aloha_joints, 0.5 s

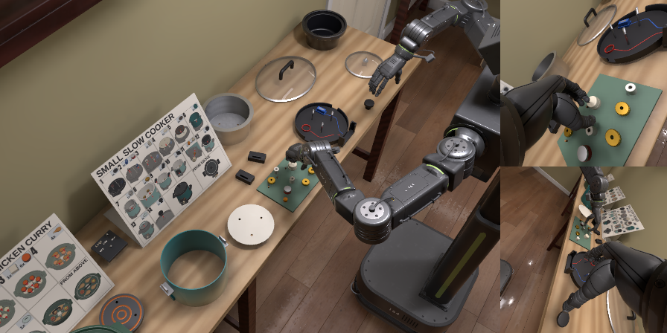R joints 90 52 -78 131 91 -63 11, 384 -60 201, 0 0 -100, 34 94 0, 81, tips 13 -10 103, 18 89 104, 3 90 105, -11 90 102, -24 88 86. L joints 77 77 -89 114 73 -44 16, 495 300 73, 0 -1 -100, -90 43 -1, 26, tips 13 -20 105, 19 -58 106, 6 -58 105, -8 -34 55, -18 -33 50. Torso joints 733. Base. Camera 28 1213 1399, 36 -48 -80, -81 -59 0
[1.336, 1.352, -1.545, 1.983, 1.279, -0.764, 0.280, 0.32, 0.013, -0.020, 0.105, 0.019, -0.058, 0.106, 0.006, -0.058, 0.105, -0.008, -0.034, 0.055, -0.018, -0.033, 0.050, 1.571, 0.905, -1.363, 2.293, 1.588, -1.091, 0.196, 1.00, 0.013, -0.010, 0.103, 0.018, 0.089, 0.104, 0.003, 0.090, 0.105, -0.011, 0.090, 0.102, -0.024, 0.088, 0.086, 0.733, 0.000, 0.000, 0.000]

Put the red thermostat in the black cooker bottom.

[1.267, 1.538, -1.549, 1.941, 1.323, -0.672, 0.212, 0.33, 0.013, -0.019, 0.105, 0.019, -0.058, 0.106, 0.006, -0.058, 0.105, -0.008, -0.035, 0.055, -0.017, -0.033, 0.050, 1.571, 0.904, -1.363, 2.291, 1.588, -1.091, 0.193, 1.00, 0.013, -0.010, 0.103, 0.018, 0.089, 0.104, 0.003, 0.089, 0.105, -0.011, 0.090, 0.102, -0.024, 0.088, 0.086, 0.733, 0.000, 0.000, 0.000]
